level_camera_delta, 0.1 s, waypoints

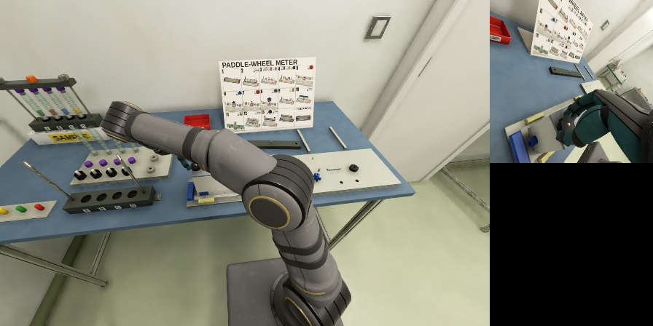R -144 390 358, 0 100 0, 86 0 51, 25, tips 12 20 105, 20 56 106, 6 58 106. Base. Head -7 47. Camera 529, 0 73 68, 100 0 0

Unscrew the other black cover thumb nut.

R500500499500427500482t501520494i499491497m499491496 B500500500 E503500
